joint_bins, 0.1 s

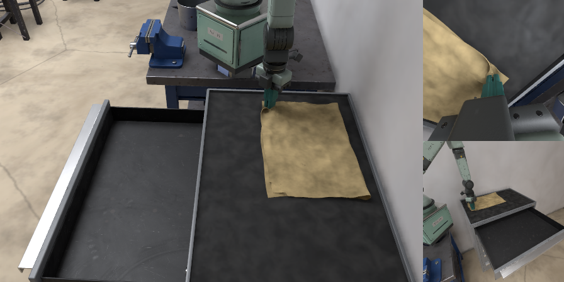R joints 25 42 -1 133 13 4 47, 302 -180 129, 1 0 -100, -100 -6 -1, 2. Camera 885 -938 850, -55 48 -68, 67 75 0

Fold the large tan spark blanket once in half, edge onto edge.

128 128 128 128 128 129 128 114
